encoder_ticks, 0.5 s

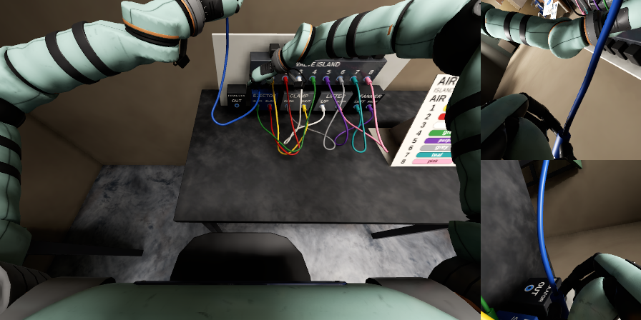R joints 113 41 -121 69 -18 33 72, 644 -61 170, 46 3 -89, -6 100 0, 4, tips 15 27 90, 15 48 91, 6 38 52. L joints 86 57 -59 111 15 -37 7, 597 31 426, 99 -6 10, 7 99 -11, 3, tips 15 -27 90, 15 -48 91, 6 -38 52. Torso joints 260. Base. Head 0 52. Camera 124 0 522, 52 0 -85, 0 -100 0
3332,2509,676,2832,1840,2429,2870,4,15,27,90,15,48,91,6,38,52,3027,2693,1375,3312,2221,1623,2132,3,15,-27,90,15,-48,91,6,-38,52,260,0,0,2048,2049,2640

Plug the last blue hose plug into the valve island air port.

3330,2507,677,2824,1839,2435,2867,0,15,33,88,17,41,87,6,38,52,3027,2693,1375,3312,2221,1623,2132,0,15,-34,87,17,-42,88,6,-38,53,260,0,0,2048,2049,2640
